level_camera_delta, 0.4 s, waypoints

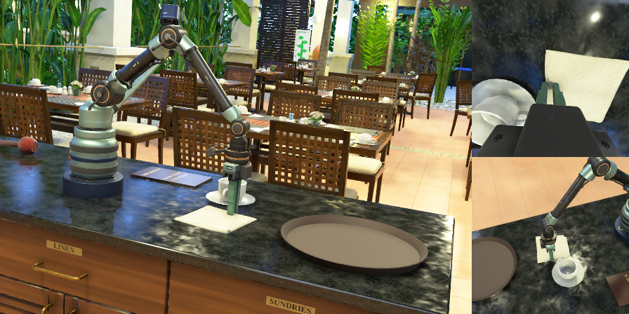R 29 478 1486, -1 100 0, -49 0 -87, 10. Camera 492, 2 21 98, 100 -8 0

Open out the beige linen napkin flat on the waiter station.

R499502500500500500495
